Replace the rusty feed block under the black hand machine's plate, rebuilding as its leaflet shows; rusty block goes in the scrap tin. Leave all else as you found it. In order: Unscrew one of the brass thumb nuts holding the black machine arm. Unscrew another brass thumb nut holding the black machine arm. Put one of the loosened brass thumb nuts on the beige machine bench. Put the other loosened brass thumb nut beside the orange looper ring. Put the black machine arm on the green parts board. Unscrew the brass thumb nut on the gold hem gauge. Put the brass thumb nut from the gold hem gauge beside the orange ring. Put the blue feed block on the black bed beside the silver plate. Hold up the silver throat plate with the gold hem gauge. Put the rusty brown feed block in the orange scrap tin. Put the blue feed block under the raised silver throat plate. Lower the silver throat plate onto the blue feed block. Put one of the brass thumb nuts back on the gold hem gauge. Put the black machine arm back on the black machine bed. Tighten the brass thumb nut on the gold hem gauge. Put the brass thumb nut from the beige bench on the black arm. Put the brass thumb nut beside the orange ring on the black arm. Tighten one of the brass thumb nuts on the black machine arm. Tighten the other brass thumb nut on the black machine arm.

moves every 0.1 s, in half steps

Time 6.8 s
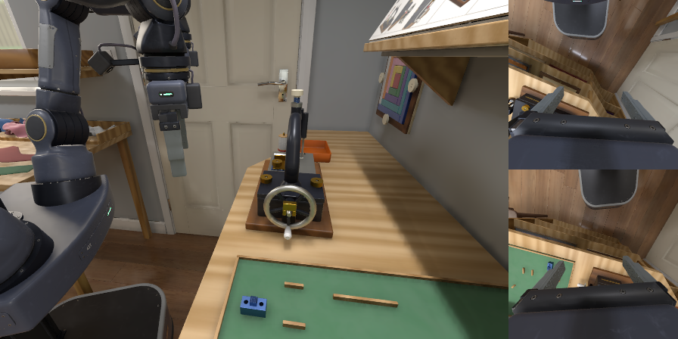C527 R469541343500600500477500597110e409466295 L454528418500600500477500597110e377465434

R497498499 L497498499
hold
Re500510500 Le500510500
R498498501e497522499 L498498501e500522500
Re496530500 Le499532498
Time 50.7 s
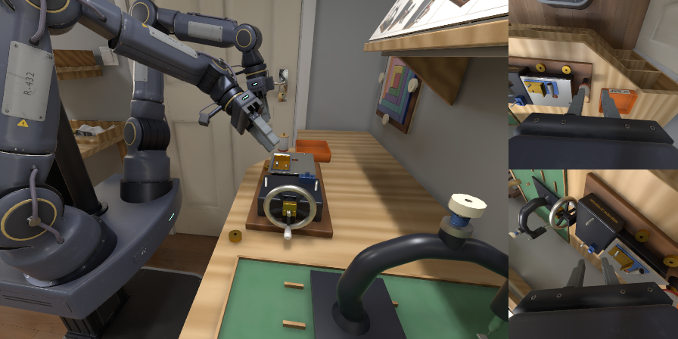C527 R513549380567561457481569570031e420479359 L511546432523597495517501598031e423476456

R478506531461470475500
R480510535459470476500
R483512536460470478500
R483516536459470476500
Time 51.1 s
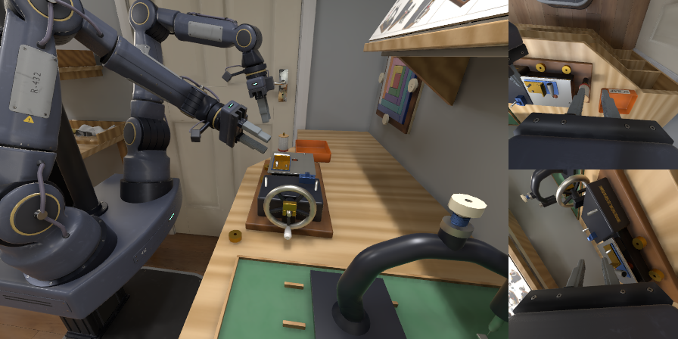C527 R509551387585536460482589542031e412482370 L511546432523597495517501598031e424476456

R484518535461470475500
R487522531462472477500e484534555
R491530525468474481500e504534544
R494536518471478484500e509538546
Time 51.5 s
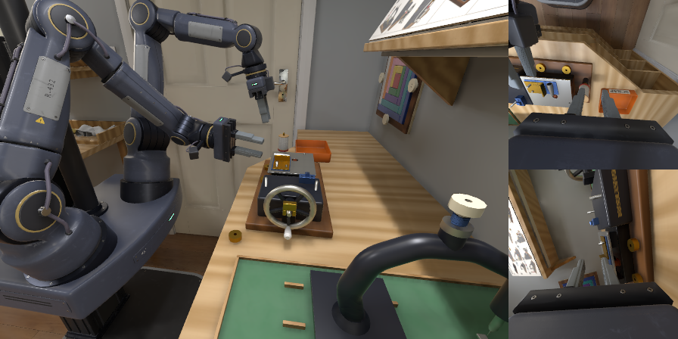C527 R506556394596511473492599514031e409489382 L511547432523597495517501598031e424476456

R502538510477482486500e510542550
R504538505480484489500
R504526500489492494500
R501510497497498497500
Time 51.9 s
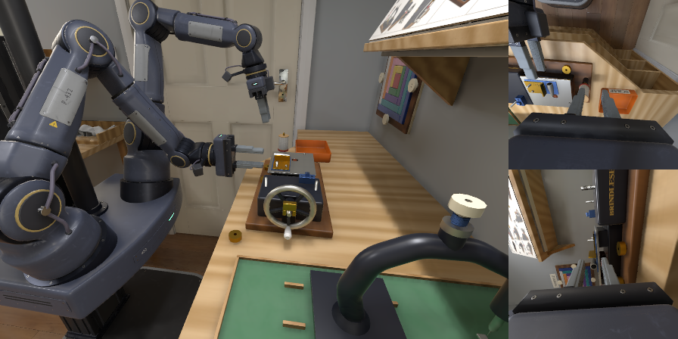C527 R507563396598501482499600500031e410497390 L511546432523597495517501598031e424476456

hold
hold
hold
R497498499
R497496497
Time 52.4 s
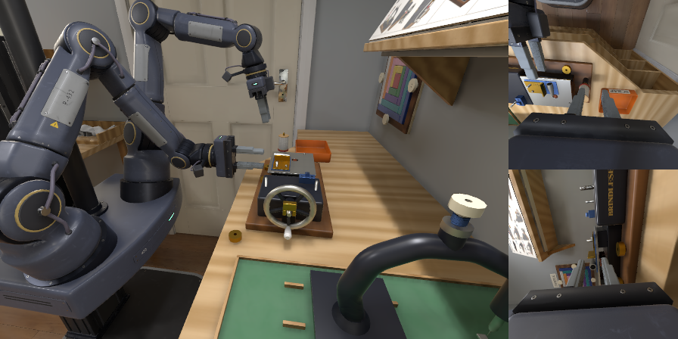C527 R507564396598500482500600500031e411497391 L511546432523597495517501598031e424476456

hold
hold
hold
R517500495
R537500491
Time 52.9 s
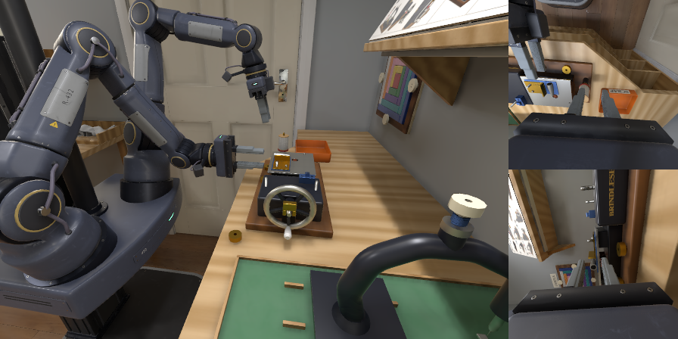C527 R509563396598500482500600500031e411497390 L511546432523597495517501598031e424476456

R547500489
R548498490
R545498489
R539498490499498498469
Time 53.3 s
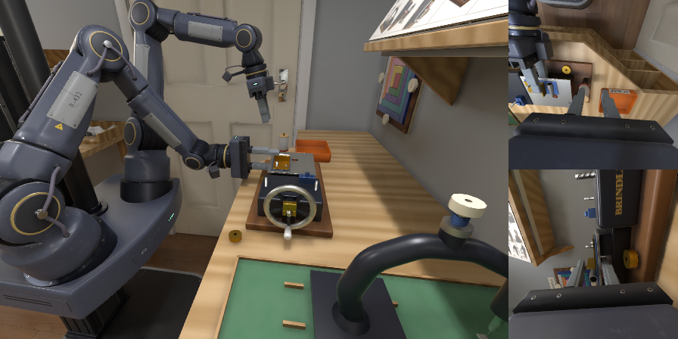C527 R519563394598500482500600500031e419499390 L511546432523597495517501598031e424476456

R522498495
R506496498
R497496499
hold
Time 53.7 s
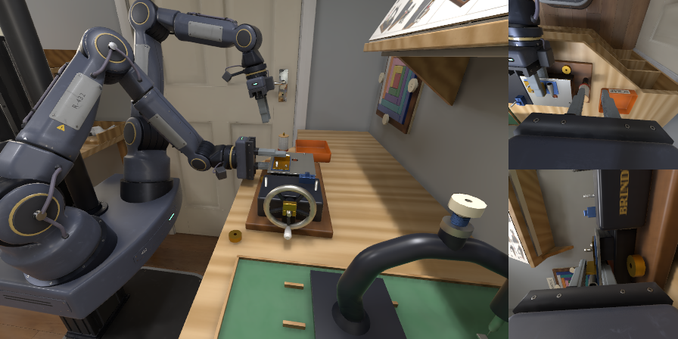C527 R522564393599500483500600499024e421500390 L511546432523597495517501598031e423476456

hold
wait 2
R497496499500500500500
hold
hold
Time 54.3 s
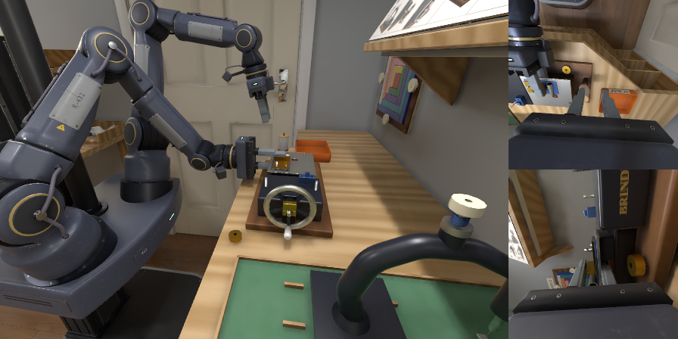C527 R522563393598500483500600500024e421500390 L511546432523597495517501598031e423476456

R497484499
R497474499
R497468499 L497498499
R497468497
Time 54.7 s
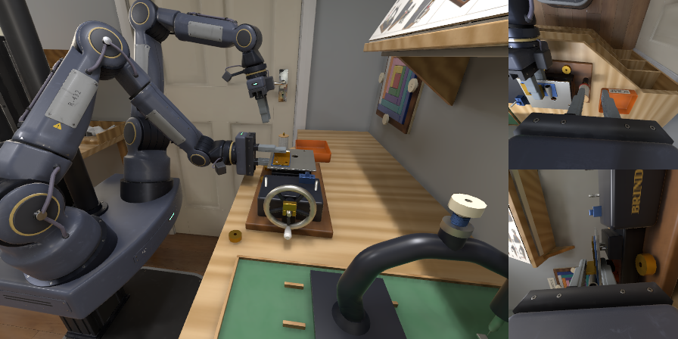C527 R522560393599501483499600499024e420497388 L511546432523597495517501598031e423476456

R497462497
R494460496
R478468494e473482488
R460478487
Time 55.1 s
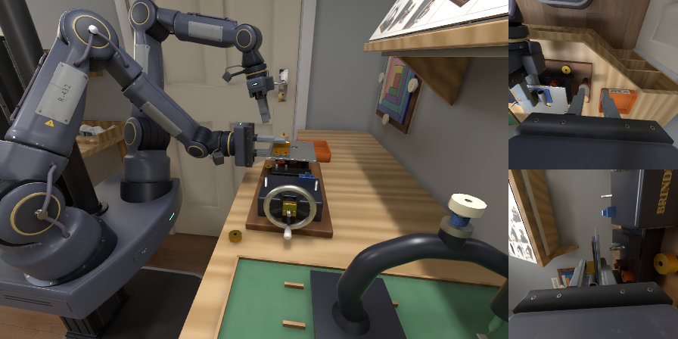C527 R520553392599501483499600500024e416493384 L512547432523597495517501598031e423476456

R442488475
R433494461 L499498494
R438498446e477474471 L510498476
R450498432 L524496453502500504500
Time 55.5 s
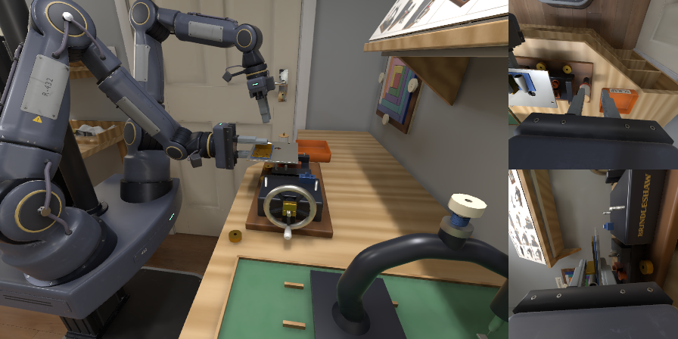C527 R508552385599500483499600499024e409487379 L512546431523597495517501598031e425476455

R458498427 L536494431502500506500
R458500427 L545496416503500507500
R463498438 L545502411501500508500
R473498453 L541516413501500506500
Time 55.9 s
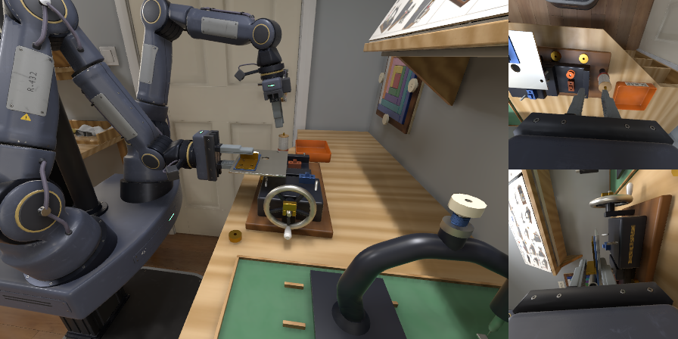C527 R500553371599501483499600500024e407483372 L522546415518598497517500598031e439476444

R485496474 L534538422502500506500
L527556430502500504500
L518556449499500503500
L508542468
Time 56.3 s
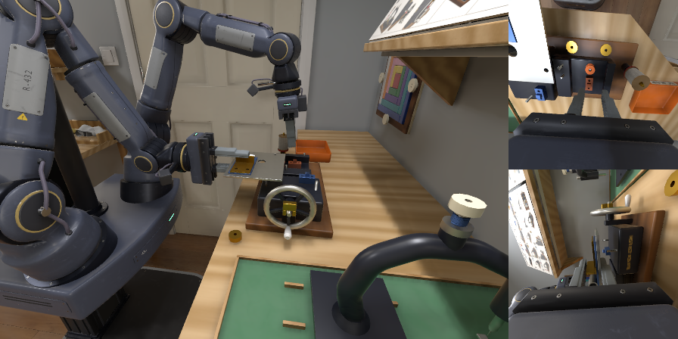C527 R498553368599501483499600500024e407482371 L528556401514599498517500599031e450479433

L502522484500500500500
L499506494
hold
hold
hold
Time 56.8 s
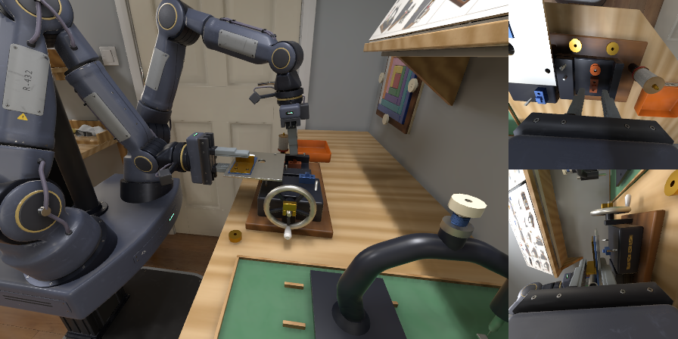C527 R498553368599501483499600500024e407482371 L529559399514599498517500599031e452480431

hold
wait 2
L502516499
L504534498
L504538498
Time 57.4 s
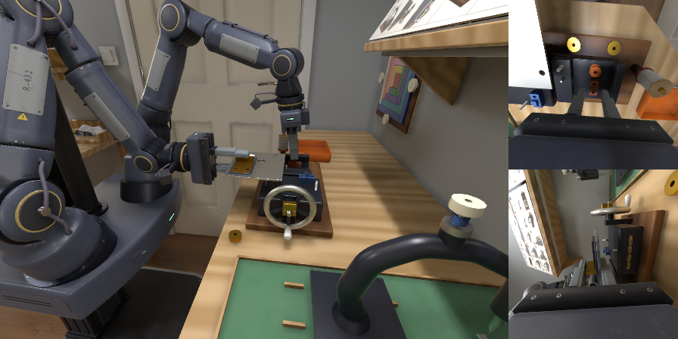C527 R498553368599501483499600500024e407482371 L529564398514599498517500598031e453480431

L500532500
L498528501
L497526499
L497516499
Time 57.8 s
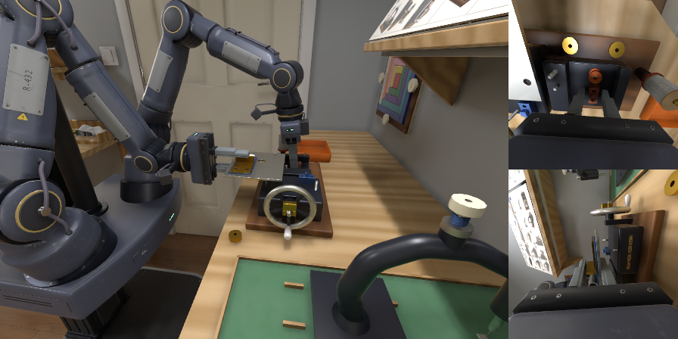C527 R498553368599501483499600500024e407482371 L529570399514599498517500599031e455481430

hold
hold
L497498499500500500469
hold
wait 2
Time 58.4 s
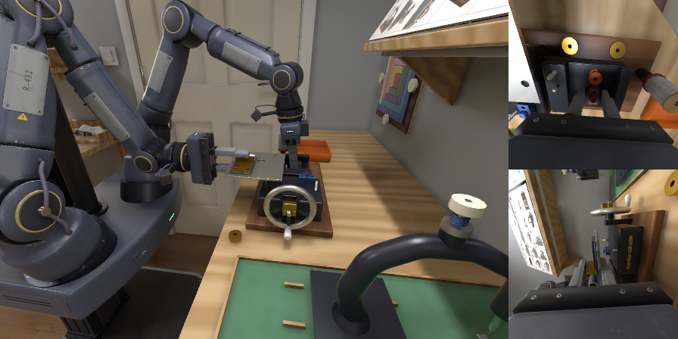C527 R498553368599501483499600500024e407482371 L529570399514599498517500599029e455481430

hold
hold
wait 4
L499496498
L499486498
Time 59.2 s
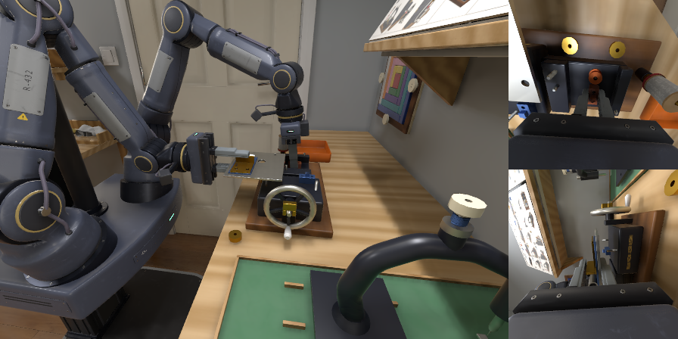C527 R498553368599501483499600500024e407482371 L530570399514599498517500599017e456481430

L497472499
L497458499
L500450500
L505444513
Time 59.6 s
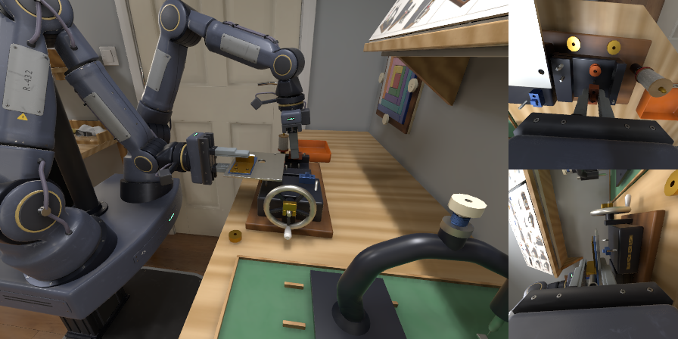C527 R498553368599501483499600500024e407482371 L530561399514599498517500598017e453480431

L514444529
L528454556
L539466577
L544480588
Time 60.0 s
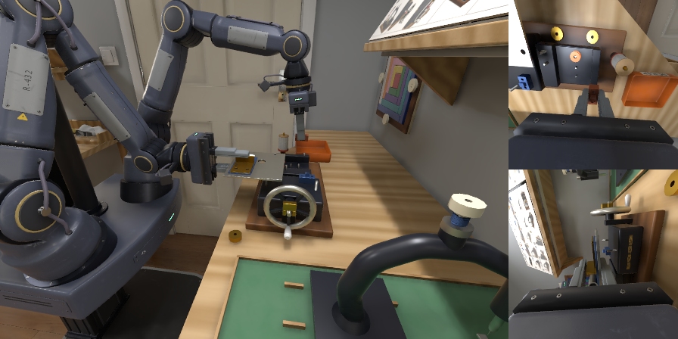C527 R498553368599501483499600500024e407482371 L536553412514599498517500598017e454481434

L546490593
L543504590
L542514593
L539526592
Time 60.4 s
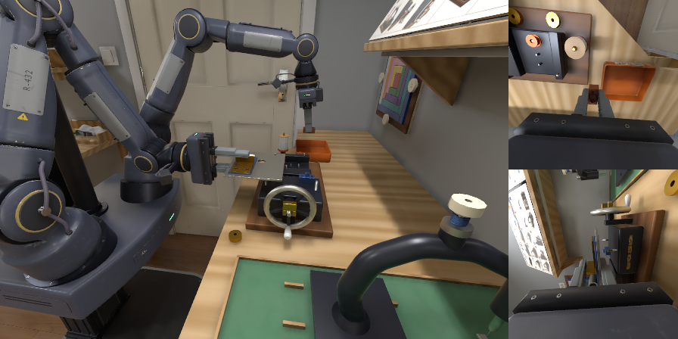C527 R498553368599501483499600500024e407482371 L546555431513599498517500598017e459484439

L537532588
L535538587
L531544578
L523564560e535530511
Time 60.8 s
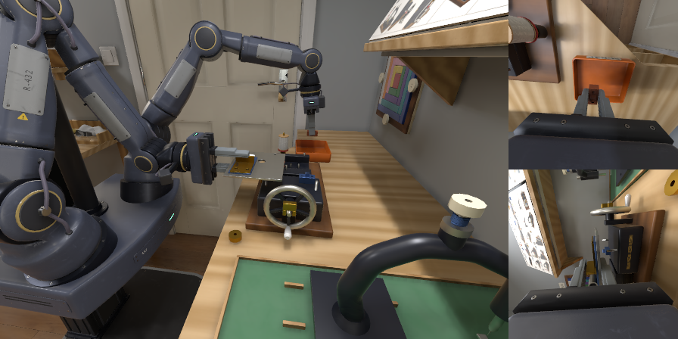C527 R498553368599501483499600499024e407482371 L553564449514599498517500599017e467490444

L514576533
L505572511
L499558503
L497542499
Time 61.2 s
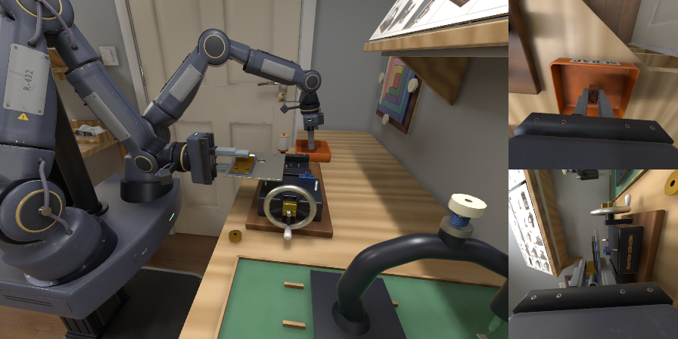C527 R498553368599501483499600500024e407482371 L554579452514599498517500599017e472495445

L497530497
L497514497
hold
hold
L497498499500500500515
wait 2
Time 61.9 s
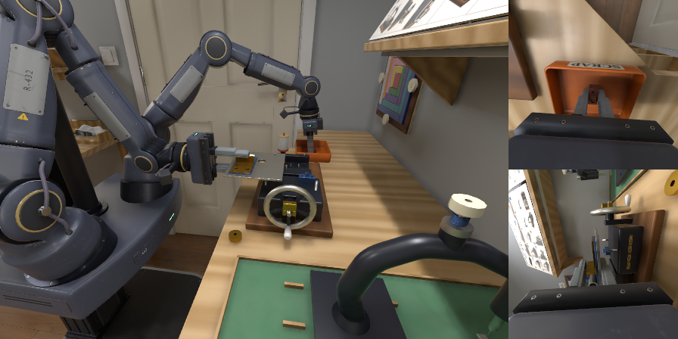C527 R498553368599501483499600500024e407482371 L554582452514599498517500599017e473496445

hold
hold
hold
hold
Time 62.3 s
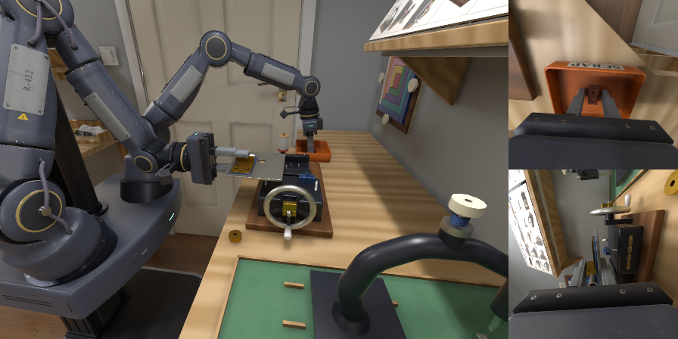C527 R498553368599501483499600500024e407482371 L554582452514599498517500599032e473496445

L499480498
L499452498
L495422487
L486406471
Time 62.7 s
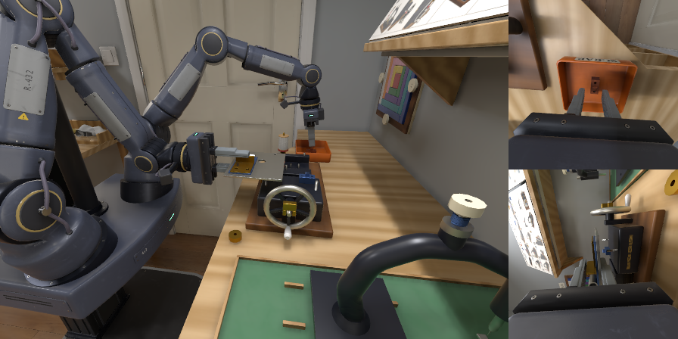C527 R498553368599501483499600500024e407482371 L554571450514599498517500599032e470493445

L477412451
L468426429
L461442414
L461446408
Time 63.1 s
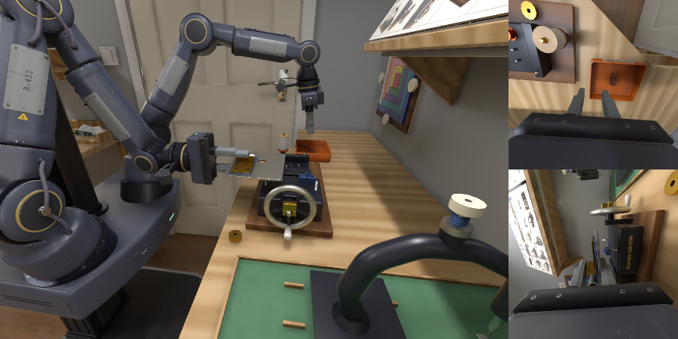C527 R498553368599501483499600500024e407482371 L547556435514599498517500598032e462486441

L463454407
L463460403
L466470399
L470476393
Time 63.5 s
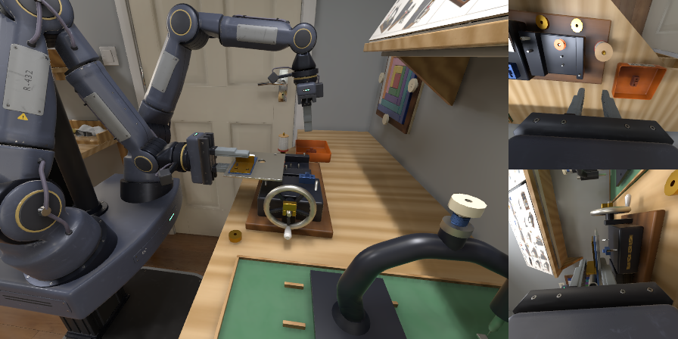C527 R498553368599501483499600500024e407482371 L541549415514599498517500599032e457482435

L473486390
L475494391
L478500392
L478506392
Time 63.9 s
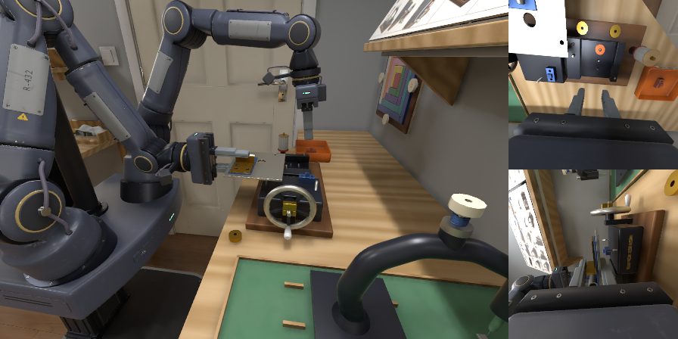C527 R498553368599501483499600500024e407482371 L536548392514599498517500599032e457482427

L474514392
L472526399
L476528412
L481526434
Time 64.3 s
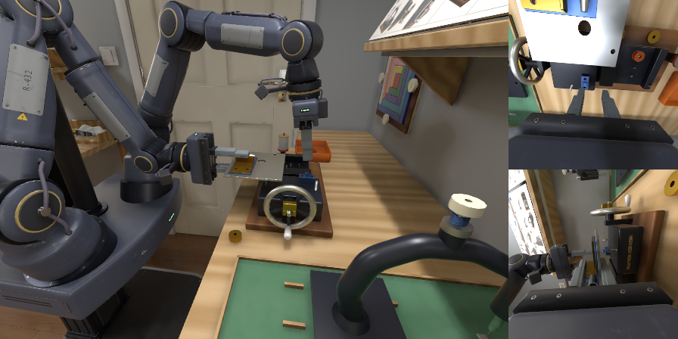C527 R498553368599501483499600500024e407482371 L532553372514599498517500599032e458484416

L485516461
L493506483
hold
hold
L498498501
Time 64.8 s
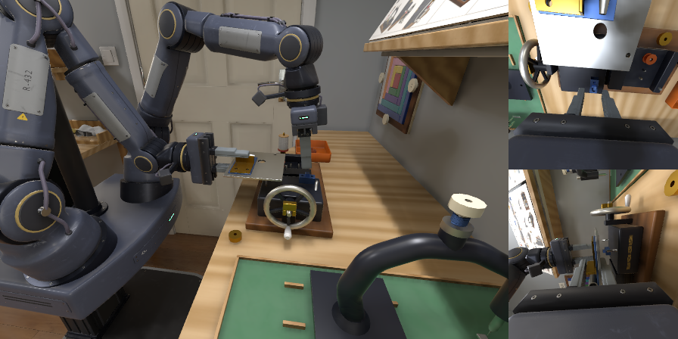C527 R498553368599501483499600500024e407482371 L531555369514599498517500599032e458485413

hold
hold
hold
L498498501
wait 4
L500514500500502500500
L504530500
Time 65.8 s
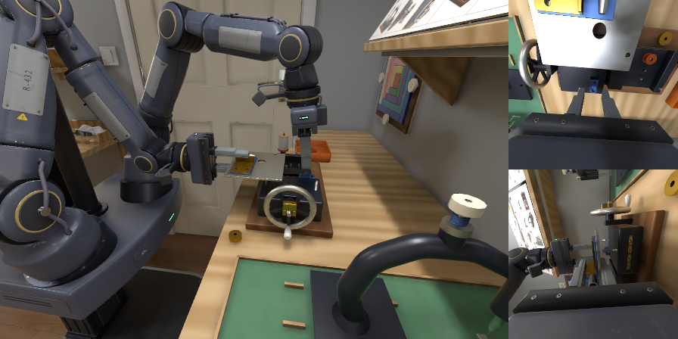C527 R498553368599501483499600500024e407482371 L531556369514599498518500598032e459485414

L503536501500502500500
L500532500
L497530499
L497526499
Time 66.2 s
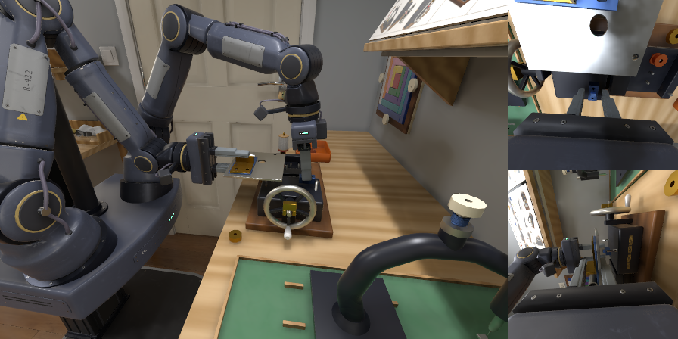C527 R498553368599501483499600500024e407482371 L531563369514599497519500598032e460486413

L498514501
L498504501
hold
L497498499500500500468
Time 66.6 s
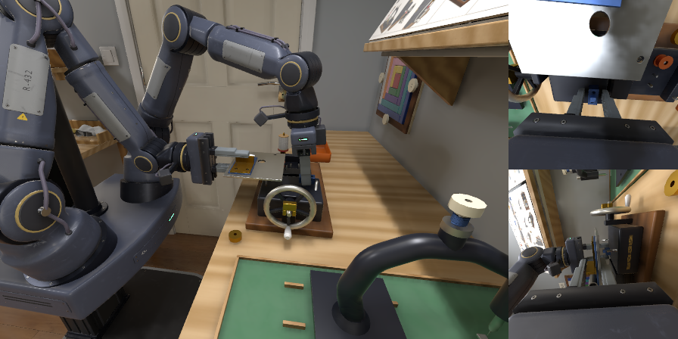C527 R498553368599501483499600500024e407482371 L531565369514599497519500598032e461487413

hold
hold
hold
hold
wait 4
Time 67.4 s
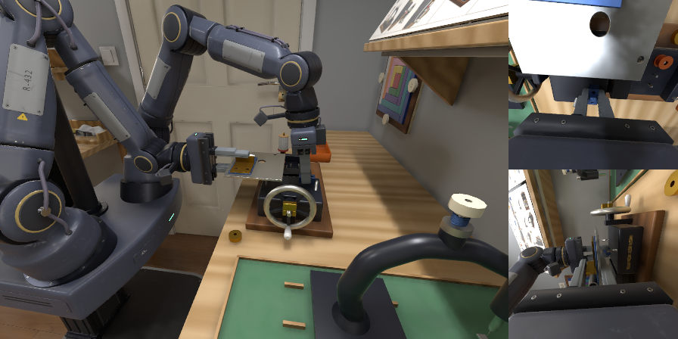C527 R498553368599501483499600500024e407482371 L531565369513599497519500598017e461487413

L499476503
L499458509
L498458531
L497476555
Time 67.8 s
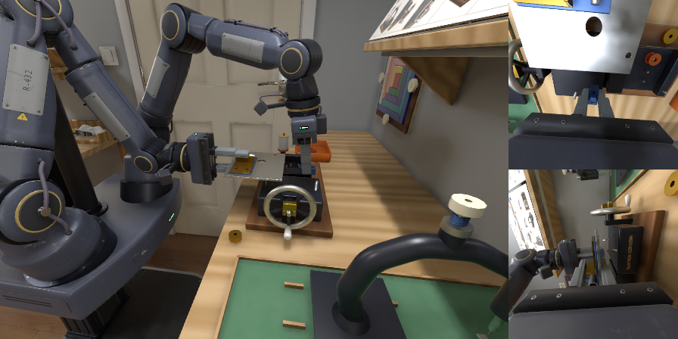C527 R498553367599501483499600500024e407482371 L531559371514599497519500598017e459485415

L499486579
L499494590500498500500
L497502590
L493510581500498500500
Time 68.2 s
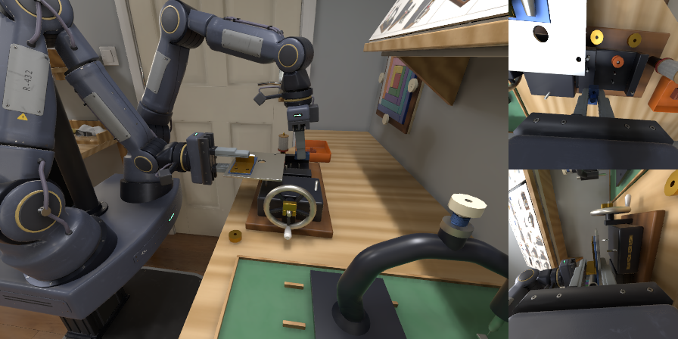C527 R498553368599501483499600500024e407482371 L531558389514599497518500598017e455482426

L488524559e484492524
L487534540
L488532518
L495526509
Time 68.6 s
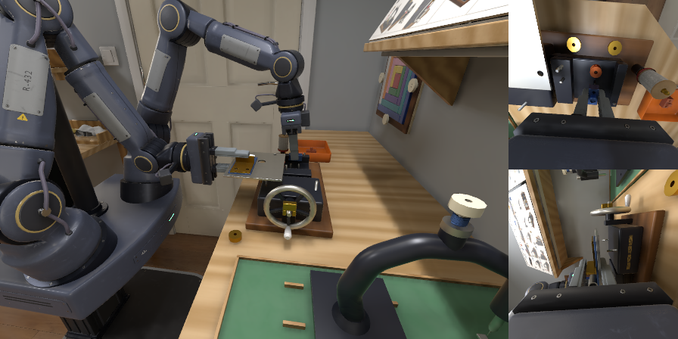C527 R498553368599501483499600500024e407482371 L529565399514599497517500598017e453480430

L498520501
L497516499
hold
L497500499
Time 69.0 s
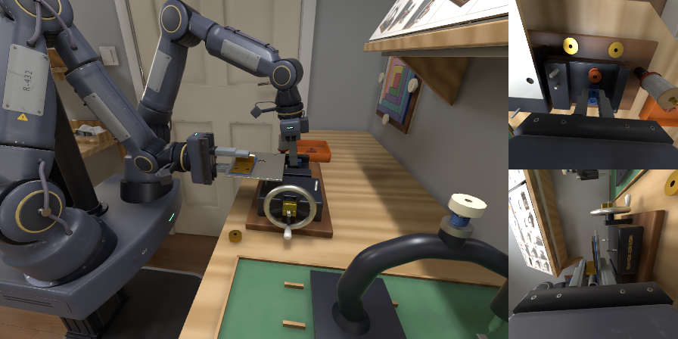C527 R498553368599501483499600500024e407482371 L529568399514599497517500598017e454481429

hold
hold
L497506499
L497514499500500500514
hold
